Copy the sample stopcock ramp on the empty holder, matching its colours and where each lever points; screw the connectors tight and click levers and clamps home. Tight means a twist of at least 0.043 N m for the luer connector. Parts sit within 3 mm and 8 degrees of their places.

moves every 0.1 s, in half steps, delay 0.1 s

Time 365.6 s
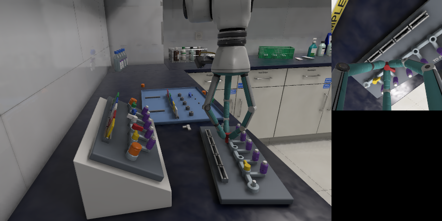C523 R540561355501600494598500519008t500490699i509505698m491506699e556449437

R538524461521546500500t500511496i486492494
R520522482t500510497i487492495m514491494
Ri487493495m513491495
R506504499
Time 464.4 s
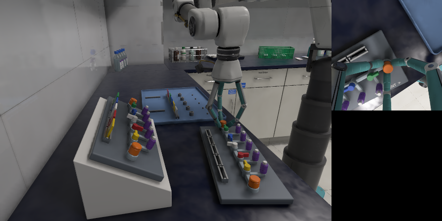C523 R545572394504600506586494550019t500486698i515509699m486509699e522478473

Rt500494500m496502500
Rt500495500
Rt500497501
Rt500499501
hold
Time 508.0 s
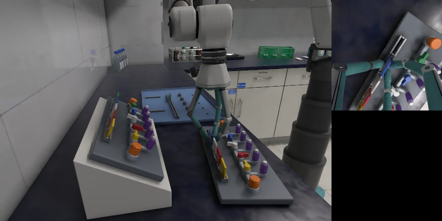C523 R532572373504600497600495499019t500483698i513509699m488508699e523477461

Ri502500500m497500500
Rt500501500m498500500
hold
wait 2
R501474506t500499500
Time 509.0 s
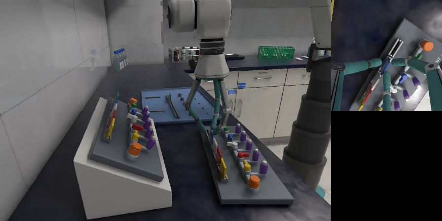C523 R530565379504600497600496499022t500482699i515509699m485509699e521473468

R463468651501494502500
R460480662504492503500
R459486665503492501500
R459490665503494501500
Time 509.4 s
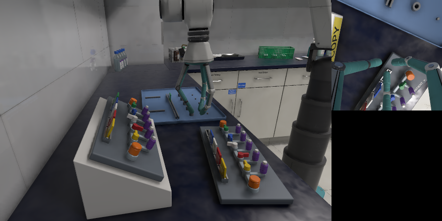C523 R523561403503600497600497503022t500482699i515509699m485509699e522469492

R459492665503494501500
R461492664502494503500
R459492665502492503500
R459492665
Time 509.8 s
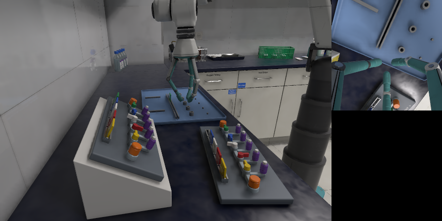C523 R516560428502600498600498506022t500482699i515509699m485509699e529467515

R459492665504494503500
R460496667503494501500
R459500665504494503500
R461508657501494502500
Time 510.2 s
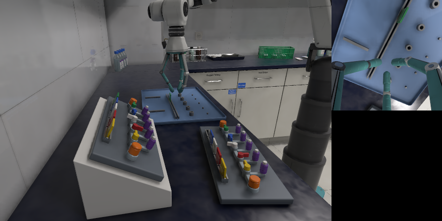C523 R509560454501600499600499509022t500482699i515509699m485509699e541465535

R466516640501494502500
R474530606
R483538569503496501500
R493532536
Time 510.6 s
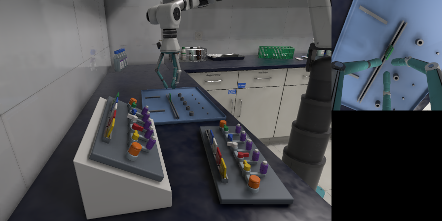C523 R504563473501600499599499512022t500482699i515509699m485509699e549463545

hold
R503506505501500502500
hold
hold
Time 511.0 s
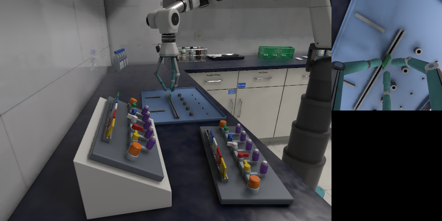C523 R504566475501600500599500513022t500482699i515509699m485509699e550463545

hold
R502496499
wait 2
R502496499
hold
R502496499
hold
R503496498
hold
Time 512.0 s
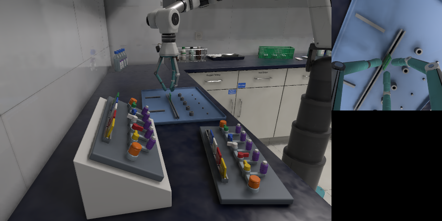C523 R504566474500600500599500512022t500482699i515509699m485509699e550463545

hold
R510514497
R513534495
R513548495
R509548495
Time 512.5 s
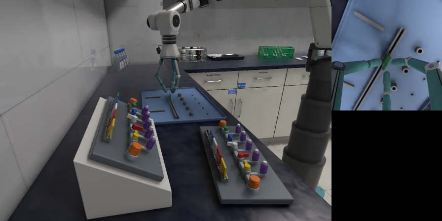C523 R505570474500600500599500513022t500482699i515509699m485509699e549463544

R503536498
R501520497
R499506498
hold
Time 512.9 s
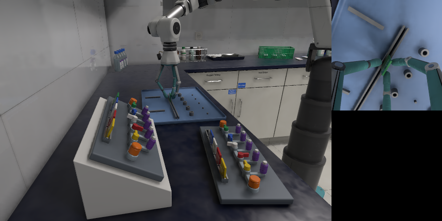C523 R504575473500600500599500512022t500482699i515509699m485509699e547464542

hold
Rt500502500i498499500m502499500
Rt500504500i496498500m503498500
Rt500504500m503498500
Rt500504500i496498500m503498500
Rt500504500i496498500m503498500
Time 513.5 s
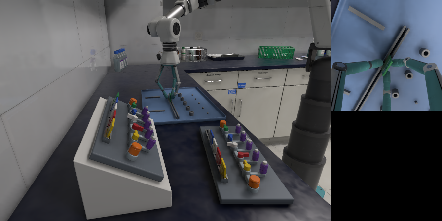C523 R504575473500600500599500512015t500486699i511507699m488507699e547464542

Rt500504500i496498500m503498500
Rt500504500i496497500m503498500
Rt500504500i496497500m503498500
R503494501t500499500i500499500m504498500
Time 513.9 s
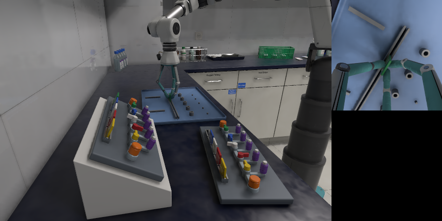C523 R504575474500600500599500512006t500490700i507505700m491505699e547464542

R503480501t500499500i501500500m504498500
R503464501m504497500
R504452500t500507498i493495497m506496497e513498511
R503452498t500518493i480488491m517490491e513500511
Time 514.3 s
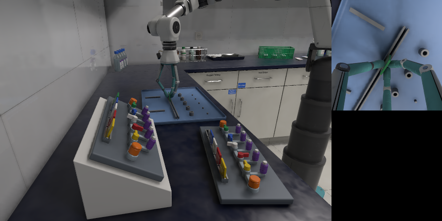C523 R504572474500600500599500512004t500489700i507505700m495503700e548463544

R503464498t500526488i469482483m528483483e509502509
Rt500527488i468481481m530482482
hold
hold
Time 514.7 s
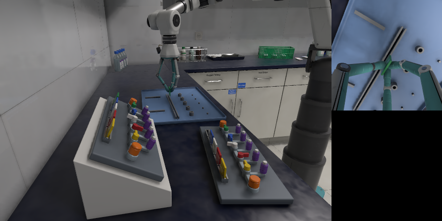C523 R504567474500600500599500512000t500492698i504504698m497503698e549464545

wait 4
R504498500
hold
hold
R512496477498500501500
R520492450497502499500
R530490410496504500500
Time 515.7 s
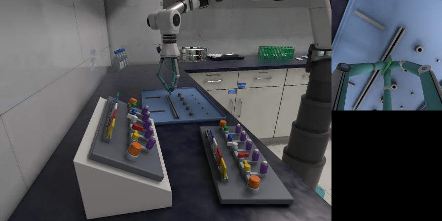C523 R505567472500600499599500512000t500492698i504504698m497503698e549464544

R537488381495506498500
R546488360493506499500e439512431
R551486348493506499500e435506420
R552484343491506500500e436506410
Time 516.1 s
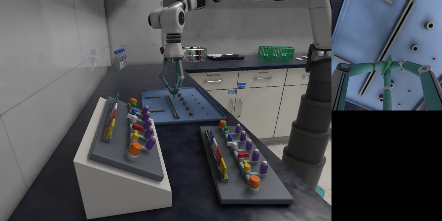C523 R510566454501600497600499510000t500492698i504504698m497503698e540466534

R553484340491508500500
R554484337490508499500
R554484337490508499500
R554484337490508499500
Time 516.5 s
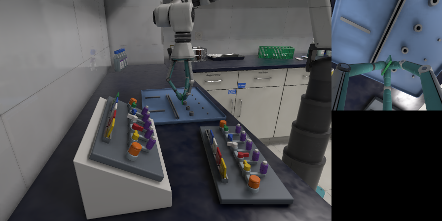C523 R518564430501600492600500506000t500493698i504504698m497503698e530467517

R555486339490506499500e454510377
R554486342490506499500e461510373
R551488348490506499500e469510375
R545494363491506500500e478512386
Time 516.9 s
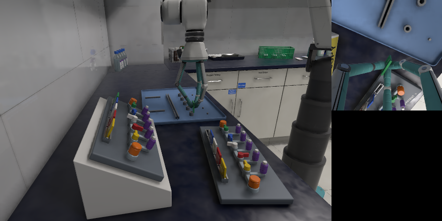C523 R525562404501599488600499502000t500493698i504504698m497503698e523469497

R539504385493506499500e485512403
R531518416
R521530447
R512526473497502499500
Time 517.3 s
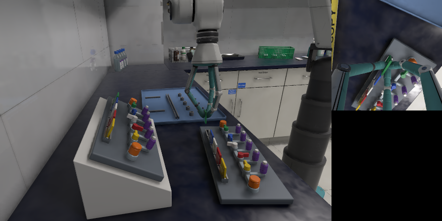C523 R531563387501599485600499499000t500493698i504504698m497503698e521471483

R507516487
hold
R503500498498500501500
hold
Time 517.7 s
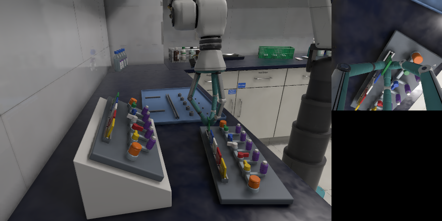C523 R532566384502599484600498499000t500493698i504504698m497503698e521472481

hold
R506504499
R508508498498500501500
R508512498
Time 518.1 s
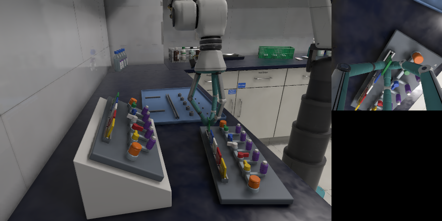C523 R532566384501599483600498499000t500493698i504504698m497503698e521472481

R504512500
R504508503
R502506503
R502502503503500501500
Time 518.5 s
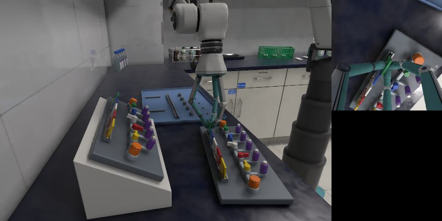C523 R532569384501598483600499499000t500493698i504504698m497503698e521473482

R504502503510500501500
R503502496521500500500
R503504489528500501500
R503506489525500500500
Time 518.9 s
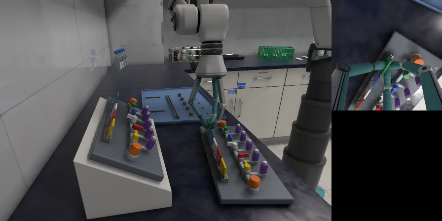C523 R532569385501599488600499499000t500493698i504504698m497503698e521473476

R505508493
R503508498505500502500
R503510501498500501500
R503508501496500500500
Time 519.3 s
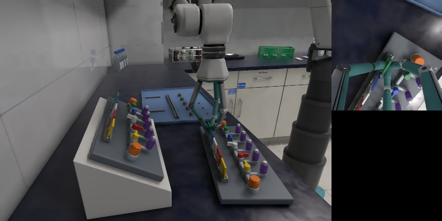C523 R532571384501600497600499499000t500493698i504504698m497503698e521474471

hold
hold
hold
hold
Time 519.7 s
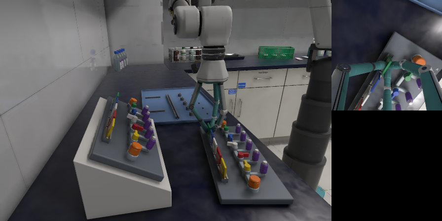C523 R532572384501600495600499499000t500493698i504504698m497503698e521474472

Rt500513495i484490492m516490492
Rt500499500i500500501m500500501
Ri501500500m499500500
Rt500499500i501500500m499501500
Rt500499500i501500499m499500499
Rt500498499i502501499m498501499
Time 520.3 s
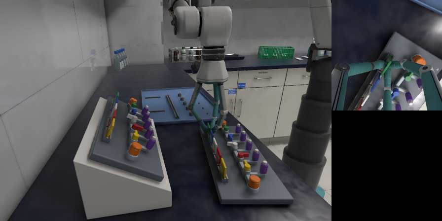C523 R532572384501600495600499499004t500490699i506505699m495505699e521474472

Rt500492500i508504500m492504500
Rt500492501m492504501
Rt500496501i506502501
Rm497501501
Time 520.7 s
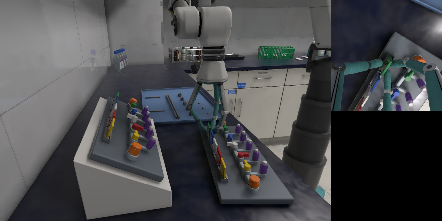C523 R532572384501600495600499499020t500482699i513509699m487509699e521474472

hold
Rm499500500
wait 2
R503474498499486503500
R503452494499468503500t500497500i504502500m497501500
R505436488500432504500t500491500i508505500m492504500
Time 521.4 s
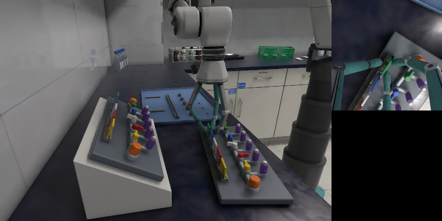C523 R532571384501600495600499502022t500482699i515508699m485509699e521473472

R506436483500400504500t500486500i512507500m488507500
R508444477501374506500t500485500i513508500m486508500e498472485
R506450474501362506500i509505500m491505500e500474475
R506454474501358506500
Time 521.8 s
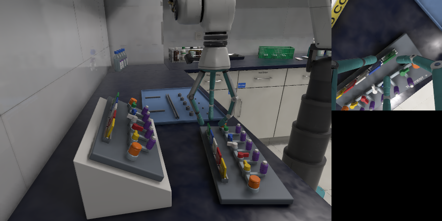C523 R533562381501600495586502550055t500466699i529517699m471517700e521469470

R507456476501356506500
R509458475501354506500
R507458476501354506500
R508458473501354506500
